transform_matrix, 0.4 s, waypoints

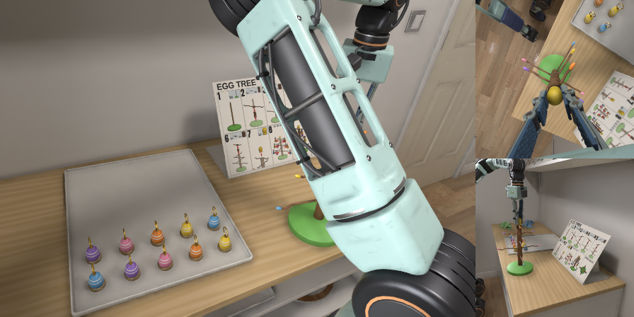R 413 -256 1069, 0 0 -100, 73 68 0, 27. Base. Camera -60 279 1424, 72 -41 -57, -45 -89 7
matrix: -0.680 0.733 0.001 0.413 0.733 0.680 0.002 -0.256 0.001 0.002 -1.000 1.069; gripper: 0.027
base: 0.000 0.000 0.000

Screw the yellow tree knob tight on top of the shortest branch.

matrix: -0.570 0.822 0.001 0.413 0.822 0.570 0.002 -0.256 0.001 0.002 -1.000 1.068; gripper: 0.001
